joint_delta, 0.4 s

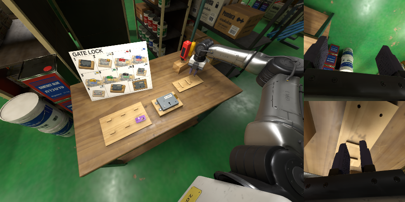R joints 102 81 -111 84 -87 81 75, 452 -615 88, 0 1 -100, -96 -29 0, 22. L joints 137 5 51 117 35 91 41, 46 519 444, 0 0 -100, 0 100 0, 94. Torso joints 306. Base. Head -39 58. Camera 213 -44 581, 41 -34 -85, -64 -77 0

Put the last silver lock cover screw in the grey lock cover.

R471446465296561458341500 L500501500499500500500500 B500500500
